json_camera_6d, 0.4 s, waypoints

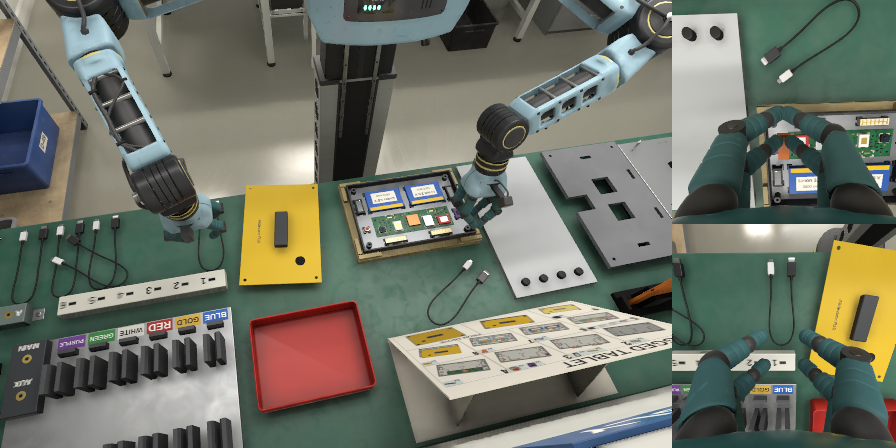R -266 7 786, -10 29 95, 98 -16 15, 31, tips 19 -24 131, 19 24 131, -19 24 131, -19 -24 131. L 296 -14 875, 0 71 70, -98 12 -13, 0, tips 18 4 129, 19 -5 130, -19 -8 130, -19 9 130. Base. Camera 1631, 5 -51 -86
{"right": {"position": [-0.266, 0.007, 0.786], "rotation": [-0.196, -0.945, 0.263, 0.976, -0.160, 0.150], "gripper": 0.031, "thumb": [0.019, -0.024, 0.131], "index": [0.019, 0.024, 0.131], "middle": [-0.019, 0.024, 0.131], "ring": [-0.019, -0.024, 0.131]}, "left": {"position": [0.296, -0.014, 0.875], "rotation": [0.175, 0.689, -0.703, -0.985, 0.120, -0.127], "gripper": 0.000, "thumb": [0.018, 0.004, 0.129], "index": [0.019, -0.005, 0.130], "middle": [-0.019, -0.008, 0.130], "ring": [-0.019, 0.009, 0.130]}, "base": [0.000, 0.000, 0.000]}

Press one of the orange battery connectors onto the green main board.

{"right": {"position": [-0.267, 0.006, 0.786], "rotation": [-0.188, -0.946, 0.266, 0.977, -0.151, 0.152], "gripper": 0.031, "thumb": [0.019, -0.024, 0.131], "index": [0.019, 0.023, 0.131], "middle": [-0.019, 0.024, 0.131], "ring": [-0.019, -0.023, 0.131]}, "left": {"position": [0.176, -0.034, 0.881], "rotation": [0.199, 0.687, -0.699, -0.980, 0.146, -0.137], "gripper": 0.000, "thumb": [0.018, -0.023, 0.110], "index": [0.019, 0.035, 0.094], "middle": [-0.019, 0.031, 0.097], "ring": [-0.019, -0.030, 0.098]}, "base": [0.000, 0.000, 0.000]}
